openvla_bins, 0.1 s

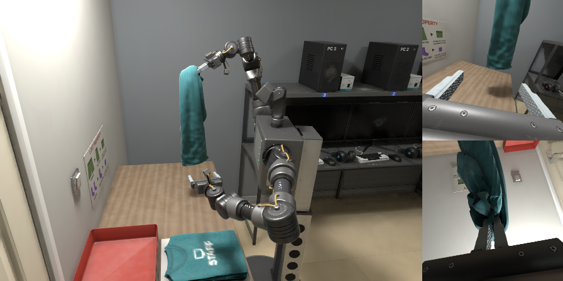R -73 -350 1422, -83 55 -5, 30 38 -87, 7. L -40 167 1294, -30 -30 91, 95 -10 29, 110. Base. Camera 1025, 2 -92 -39

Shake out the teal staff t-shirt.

128 128 128 128 128 128 10 128 128 128 128 128 128 255 128 128 128
